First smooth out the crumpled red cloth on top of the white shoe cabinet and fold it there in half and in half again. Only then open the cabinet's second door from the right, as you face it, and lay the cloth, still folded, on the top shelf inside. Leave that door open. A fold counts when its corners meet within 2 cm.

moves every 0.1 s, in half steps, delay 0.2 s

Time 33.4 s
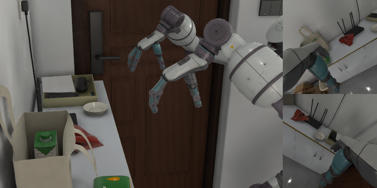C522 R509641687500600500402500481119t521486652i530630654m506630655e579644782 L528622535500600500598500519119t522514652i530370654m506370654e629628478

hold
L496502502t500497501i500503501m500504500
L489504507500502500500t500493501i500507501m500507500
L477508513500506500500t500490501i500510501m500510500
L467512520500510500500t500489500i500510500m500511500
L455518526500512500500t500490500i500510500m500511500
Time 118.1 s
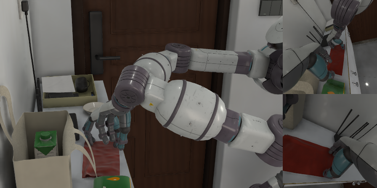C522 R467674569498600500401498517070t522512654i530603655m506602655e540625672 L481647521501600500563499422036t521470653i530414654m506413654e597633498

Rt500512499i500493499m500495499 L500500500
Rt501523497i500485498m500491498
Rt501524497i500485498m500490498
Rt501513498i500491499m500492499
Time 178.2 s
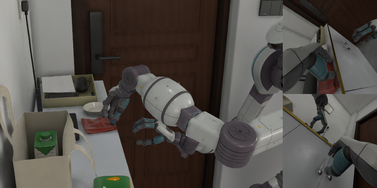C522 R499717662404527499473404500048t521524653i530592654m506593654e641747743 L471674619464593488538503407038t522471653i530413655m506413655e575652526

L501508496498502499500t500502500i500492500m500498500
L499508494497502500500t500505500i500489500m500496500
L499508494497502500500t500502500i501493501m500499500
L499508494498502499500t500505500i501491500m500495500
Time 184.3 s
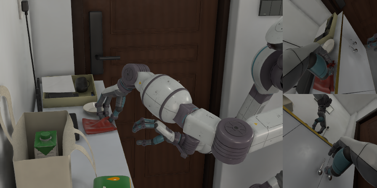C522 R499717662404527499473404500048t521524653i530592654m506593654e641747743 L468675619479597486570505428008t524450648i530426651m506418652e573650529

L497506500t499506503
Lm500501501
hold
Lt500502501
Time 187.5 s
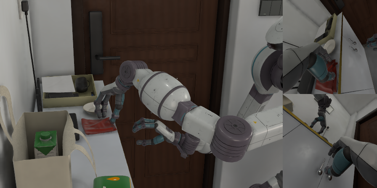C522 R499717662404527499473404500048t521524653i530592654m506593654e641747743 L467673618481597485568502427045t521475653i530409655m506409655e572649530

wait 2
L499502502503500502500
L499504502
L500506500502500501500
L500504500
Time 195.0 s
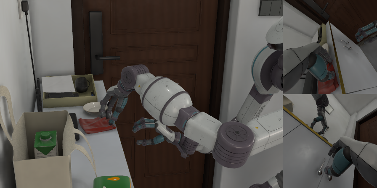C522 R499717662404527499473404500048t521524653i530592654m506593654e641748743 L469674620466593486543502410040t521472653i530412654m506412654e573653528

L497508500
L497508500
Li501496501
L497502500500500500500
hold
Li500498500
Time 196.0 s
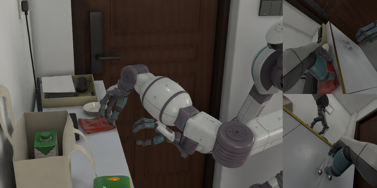C522 R499717662404527499473404500048t521524653i530592654m506593654e641748743 L468674620466593486543503410043t521472653i530407655m506411655e573653528

L476460489503498490500t500497500i500506499m500503500
L463464482508496481500t501497500m500501500
L454472477511496473500t500501500i500501500
L450476474512496471500t500499500i500502500m500501500
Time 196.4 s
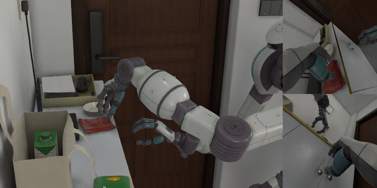C522 R499717662404527499473404500048t521524653i530592654m506593654e641748743 L466667619470594487544502410040t521472653i530411655m506412654e571649532

L457478477510496475500t500493499i500505499m500503499
L471484485506496482500t500501500i500499500m500501500
L485492493503496492500t500500501i500500501m500501500
L495498496t501494499i500504499m500503499
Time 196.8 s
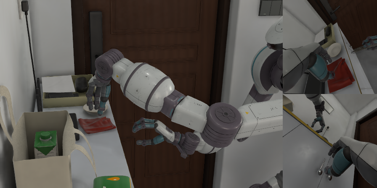C522 R499717662404527499473404500048t521524653i530592654m506593654e641748743 L457661614490599495547500412035t521469653i530415654m506414654e565642544

L500500497500500500500t500501500i500500501m500500501
Lt500501500i500499500m500499500
hold
Rt500499500i500501500
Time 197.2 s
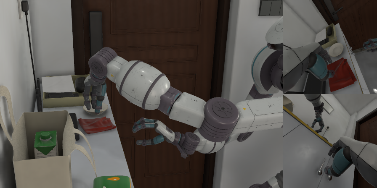C522 R499717662404527499473404500048t521524653i530592654m506593654e641748743 L455660613494600497548500412029t522466652i530417654m506416654e564641547

R501492493498498499500t500496500i500504500m500504500 L500500500
R499484484497498498500t500492500i500508500m500507500
R501468473494496495500t500490500i500510500m500510500
R501452460491494493500t500489500i500511500m500511500
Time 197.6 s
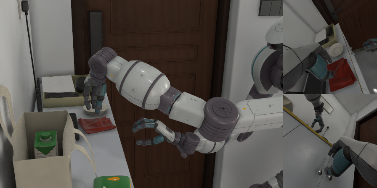C522 R499716662404528498472404500050t521523653i530593654m506593654e640748743 L455660613494600497548500412034t521469653i530414655m506414654e564641547

R501438450489492491500t500488500i500511500m500511500
R500436444489490489500t500488500i500511500m500511500
R499436446489490489500t500488500i500511500m500511500
R495438448487490490500i500508500m500508500
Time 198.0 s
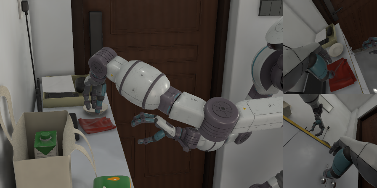C522 R499707654406532493467406505076t521510653i530606655m506607654e635749738 L455660613494600497548500412034t521469653i530414655m506414654e564641547

R489442449487490490500t500495500m500505500
R481448452487492490500
R474454455487492490500
R471456455486490489500
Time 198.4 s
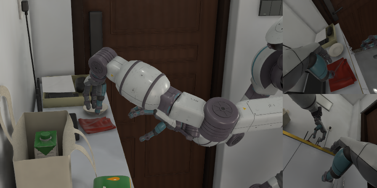C522 R498694641409539483459409511099t521498653i530618655m506618655e623748731 L455660613494600497548500412034t521469653i530414655m506414654e564641547

R471460460487492490500 L499502502498500499500
R470466464491494493500 L499504504
R468478470494494495500 L501506508496502495500
R466488476495496496500 L500510513495504494500
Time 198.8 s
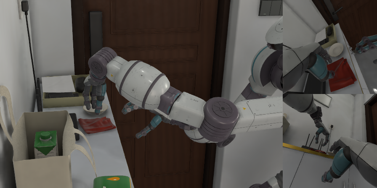C522 R493685631414544474452414516100t521497653i530618655m506618655e609746723 L455660613494600496548499412034t521469653i530414655m506414654e564640548

R463496482 L499514517493506492500
R463498482 L501516518493506492500
R467500484 L501516518495504491500
R471502485e487498477 L501516516495504491500e491484534
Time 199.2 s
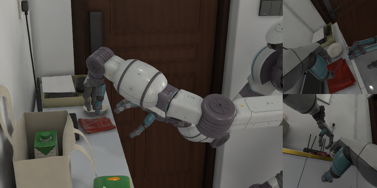C522 R485681625416545470448416518100t521497653i530618655m506618655e601743717 L455663615499600493545495411034t521469653i530414655m506414654e562639553

R476504489 L500518513495504494500
R483508492 L500520510
R491510495 L499522507498500499500
R495512496 L499522502
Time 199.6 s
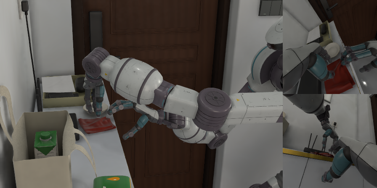C522 R479682622416545470448416518100t521497653i530618655m506618655e597742713 L455666618504599489542488410034t521469653i530414655m506414654e560637560

R497510498 L499520502
R498506499 L499514502
hold
R499502502
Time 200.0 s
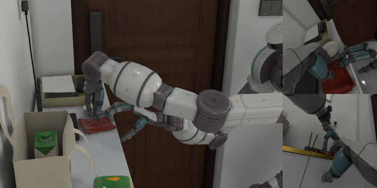C522 R477684621416545470449416518100t521497653i530618655m506618655e597742712 L455671620505599488542487410034t521469653i530414655m506414654e560639561

L500500500
hold
hold
L501504498
L502512497
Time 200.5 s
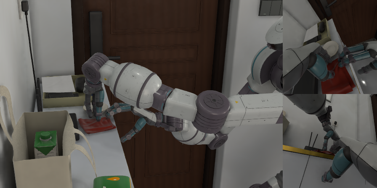C522 R477684621416545470449416518100t521497653i530618655m506618655e597742712 L455672620505599488542487410034t521469653i530414655m506414654e560640561

L501514496
L500510497
R500500500 L499508502
hold
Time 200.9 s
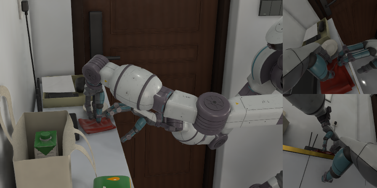C522 R477684621416545470449416518100t521497653i530618655m506618655e597742712 L455674619505599489542488410034t521469653i530415654m506414654e560641560

L502504501
L500506500
hold
Lm500500501
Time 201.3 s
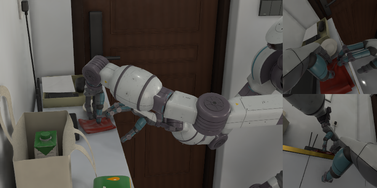C522 R477684621416545470449416518100t521497653i530618655m506618655e597742712 L455674619505599489542488410034t521469653i530415654m506415654e560642560

hold
hold
hold
R500504500 L500506500
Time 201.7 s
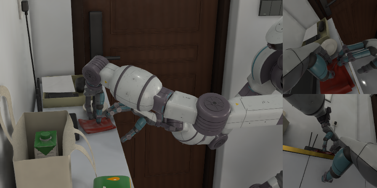C522 R477684621416545470449416518100t521497653i530618655m506618655e597742712 L455674619505599489542488410033t521469653i530415654m506415654e560642560

R499512502
R499514502 L498508499i501498501
R499512502 Lm500499501
R498510499
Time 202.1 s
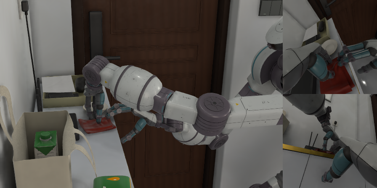C522 R477686621416545470449416518100t521497653i530618655m506618655e598743713 L455674619505599489542488410033t521469653i530416654m506415654e560642560

R498510499 Lm500498501
R498510499
R497510500500500500500m500498500 Li500497500
R497510500m500496500
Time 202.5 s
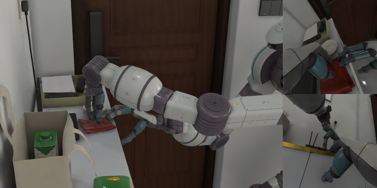C522 R477687621416545470449416518102t521497653i530618655m506621654e599743713 L455674619504599489542488410033t521469653i530416655m506415655e560642560

R497510500
R496510502m499494501
R495510504m499493501 Li500498501
R492510507m499492501
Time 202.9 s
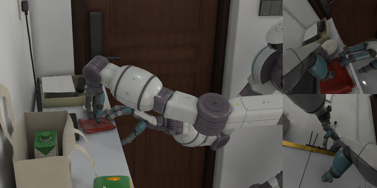C522 R477688621415544470450415518103t521497653i530618655m507623654e600744713 L455674619504599489542488410034t521469653i530415654m506415655e560642560

R487510510m498490501
R486510512 Lm500498500
R486510512m498489501
R487510510m498488501
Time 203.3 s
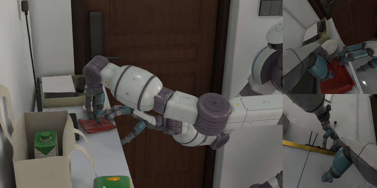C522 R476688623415544470450415518103t521497653i530618655m507623654e600743714 L455674619504599489542488410034t521469653i530415655m506415655e560642560

R487510510m498487501 Li500498500
R490512510m498487500
R492512507m498487500
Rm497486500
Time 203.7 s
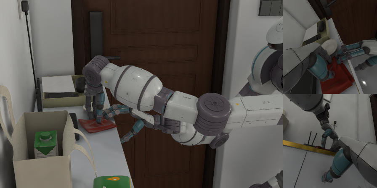C522 R475688625415543470450415517102t521497653i530618655m507622654e599743716 L456674619505599489542488410035t521469653i530414655m506414654e560642560

hold
Rm497485500
R497512500 L501510498
R504512498 L508510496i500499500m500500501
R511512493m498484500 L515510491
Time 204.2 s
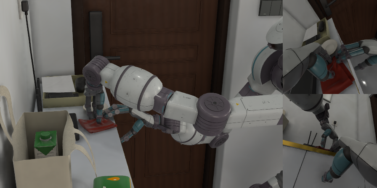C522 R475688625415543469450415517102t521497653i530618655m506621654e599742716 L456674619505599489542488410035t521469653i530414655m506414654e560642560

R519512489m499483500 L520510488i500500501
R520512488 L519510485
R517512488m500482500 L517510488
R510514490m501482500 L510510490i501501500
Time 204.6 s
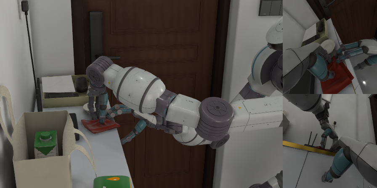C522 R478688624415543470450415517102t521497653i530618655m504621654e600743716 L459674618504599489542488410035t521469653i529413655m506414655e562644555

hold
Rm501481500
hold
hold
R498512496m500484500 Li500502499m500501500
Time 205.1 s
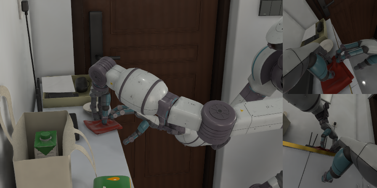C522 R480688623415543470451415518102t521497653i530618655m505620654e602744715 L461674616504599489542488410035t521469653i530414655m506414655e563645551

R498508496t500503500i500496500m500496500 L498506499t500497500i500506499m500505499
R498502496t500507500i500493500m500499500 L498498499t500493500i500506500m500506500
R501494496t500510500i500490500 L498488499t500491500m500505500
R506484492498502499500t500511500i500489500m500499500 L502478501499502502500t500496500i500504500m500505500
R518480486498506503500t500511500i500488500 L506474502495506506500t500497500i500505500m500505500
R530482480498510506500t500510500i500488500 L510476503493508509500t500496499i500504499m500502499
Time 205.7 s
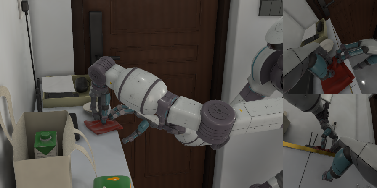C522 R480687622415544470450415518095t521502653i530613654m506621654e601744715 L461674616505599489542488410025t521465653i530420655m506419655e563644551

R538486474499512507500t500509500i500489500 L513482503493508509500t502483495i499511496m500505498
R538488471498514509500t500509500i500489500e517516455 L513488503491508511500t500501500i500501500m500501500
R531492473499514512500t500508500i500489500e509508469 L512492504491510511500t500502501i500499501m500499501
R522494479499512512500t500508500i500495500e500502480 L514494508493510509500t500497499i500502500m500502500
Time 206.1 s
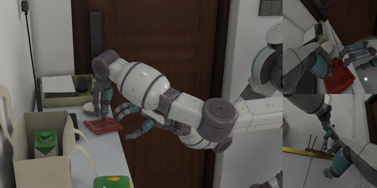C522 R486683618412541475454414522072t521516653i530597655m505620654e603747707 L463668617498599484538486409010t522456652i530427653m506425653e563642549

R509496485499510512500t500508500i500495500e494498485 L513498513494508508500t499503501i500498500m500499500
R503496487500510513500t500499500i500498500m500498501e487494490 L513502513494506508500t499503501i500498501
R497498488500510513500t501508498i500490498m500493500e484492495 L513504513495506509500
R497496488500510513500t500499500i500499500m500497500e481490495 L515502514495506509500t500502501e507498485
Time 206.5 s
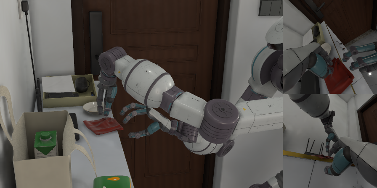C522 R490681614407533483464411527057t521526654i530587655m505620654e604747702 L465667618489597479533483407006t522454651i530429653m506426654e564642546

R496498489500510513500t500502500m500495500e481490495 L515502514495506509500
R497496490500510513500t499500501m500494500e478488496 L513502513495506509500
R497498490500508510500t500502500m500491500e478488498 L510506510497506508500
R496498492499506507500t500502500m500490500e479488501 L507506508496504505500
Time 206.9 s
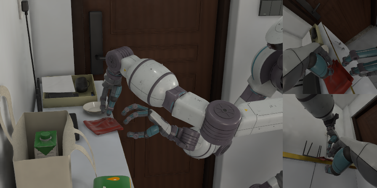C522 R490680612403523490475408530051t522528653i530584654m506615654e600745700 L468667621481595475530481406014t521459653i530425655m506424654e565641543

R494498495m500489500e484490501 L504510505498502503500
R492500497502502501500m500489500 L502512504
R494500498m500489500 L502512501
R494498498500500500500m500489500 L501512498
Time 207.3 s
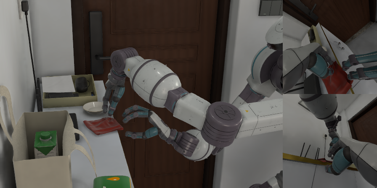C522 R489679611402517494482407531044t521530653i530585655m506603655e596743700 L469668623476593473528480406014t521459653i530425655m506424654e566642542

R496498499m500489500 L500508500
Rt501511498i500493499m500498499 L500506500
R498500499t500501500i500501500m500499500
Ri500501500m500499500
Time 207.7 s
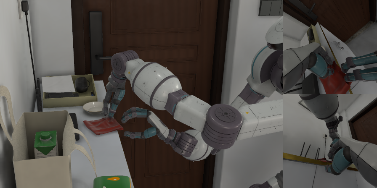C522 R488679610402517495482407531036t521530653i530585655m506589655e595743699 L470671623476593473528480406014t521459653i530425655m506424654e566644541

Rt499495501i500504501m500497501
Ri500501500m500497500
L500502503
Rt500499500 L502512504
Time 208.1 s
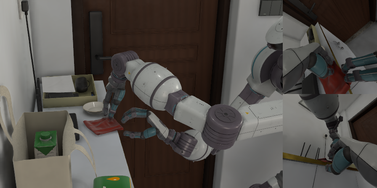C522 R487679610402517495482407531033t521532653i530585655m506587655e595742699 L470671623476593473528480406014t521459653i530425655m506424654e566644541

L503522502
L503522500
L501516498
L501518498i500498500
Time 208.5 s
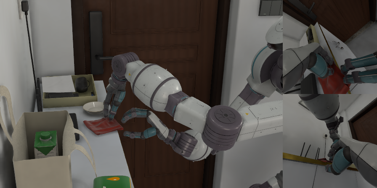C522 R487679610402517495482407531034t521531653i530585654m506585655e595742699 L470673623476593473528480406014t521459653i530425655m506424654e566646541

L500516497
Li501496501
Li501495502
Li502495502
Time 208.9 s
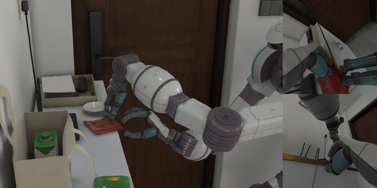C522 R488679610402517495482407531034t521531653i530585654m506585655e595742699 L470674624476594474528481406013t521459653i529428653m506424654e567646541

Li502494502
Li502494502
Li501493502
R497500500
R494500501 Li501492503
R489500501
R482500501 Li501492503
R477498500t500502500i500499500m500498500 Li501491502
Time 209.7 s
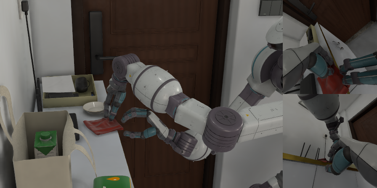C522 R487679610402517495482407531034t521531653i530585654m506585655e595742699 L470674624476594474528481406013t521459653i530427654m506424654e567646541

R480500500t500506500i500496500m500495500
R486502502m500495500 Li502490502
R492502501t500505500i500496500m500495500
Rt500505500i500496500m500495500 Li502490503
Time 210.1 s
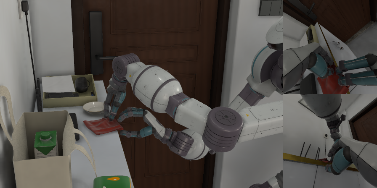C522 R484678610402517495482406531031t521533653i530584654m506583655e593741698 L470674624476594474528481406013t521459653i530427654m506424654e567646541

Rt500504500i500496500m500495500 Li501489503
Rt500504500i500495500m500495500
Rt500505500i500495500m500495500
Rt500505500i500495500m500495500 Li501489502
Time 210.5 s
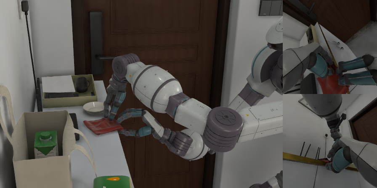C522 R483678610402517495482406531020t521538653i530579654m506578655e593741698 L470674623476594474528481406014t521459653i530426654m506424654e567646541

Rt500505500i500495500m500495500
Rt500505500i500495500m500495500 Li501488503
R497502500t500505500i500495500m500494500
Rt500505500i500495500m500494500
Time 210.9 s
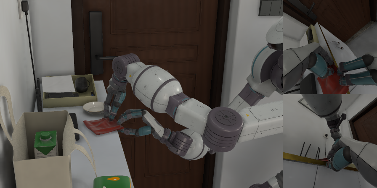C522 R483678610402517495482406531007t522545653i530572655m506571655e593741698 L470674623476594474528481406014t521459653i530426654m506424654e567646541

Rt500505500i500495500m500494500
Rt500506499i500494499m500495499 Li502488503
Ri500493499
Rt500511497i500493498m501496498 Li502487503
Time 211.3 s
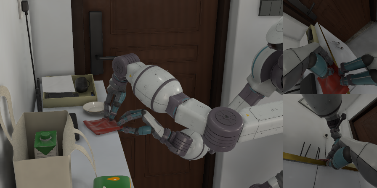C522 R483678610402517495482406531000t522548654i530568655m506565655e593741698 L470673623476594474528481406014t521459653i530426654m506424654e567646541

R497504500t502522492i499486494m501492496 L499516502
Rt502526490i499484493m501491495
Rt502521493i499487495m500493497
R498502496t501517494i499488495
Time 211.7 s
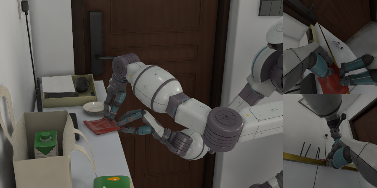C522 R483678610402517495482406531000t522548654i530567656m506564655e593741699 L470673623476593474528481406014t521459653i530426655m506424654e567646541

R499502494t501515495i499490496m500495497
R501502493t501513496i499491497m501495498 Li501486503
R503502492t501512496i499491497m501496498
R503502492t500511497i499492497
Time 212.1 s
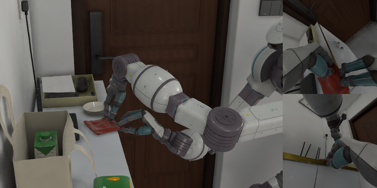C522 R483678610402517495482406531000t522549654i530568656m505563655e593741698 L470673623476593474528481406014t521459653i530426655m506424654e567646541

R501502493t500510497
R499502494
R501502496
Ri500493498 Li501485503
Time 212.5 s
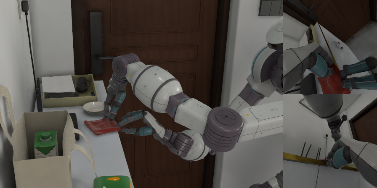C522 R484678608402517495482406531000t521549654i530568656m505564656e593741697 L470673623476593474528481406014t521459653i530426655m506424654e567646541

Rt501509497m500496498
hold
hold
L497502500
L497500500
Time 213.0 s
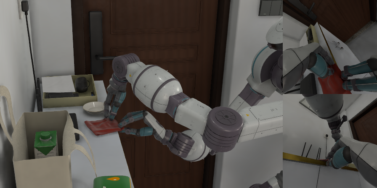C522 R484678608402517495482406531000t522549654i530567656m505563655e593741696 L470673623476593474528481406014t521459653i530425655m506424654e567646541

L494488501
L491474498t500502500i501491500m500499500
L484460495501498498500t500505500i500498499m500495501
L477458487506494495500t500509500i499503498m500492501
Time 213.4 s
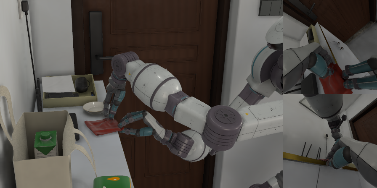C522 R484678608402517495482407531000t522548654i530567656m505563655e593741696 L470671623476594474528480406021t521459653i531412657m506424654e566645541

L468468476515488491500t500508500m500492500
L464482465521484489500i499503499
L462492461525482487500
L465492460525482487500
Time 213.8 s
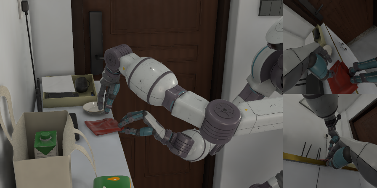C522 R484678608402517495482407531000t522548654i530567656m505563655e593741696 L464663620483596480533486407032t521468653i530414655m506416655e565641544

L473494469519484489500
L483496479513488493500e498496499
L492498491
hold
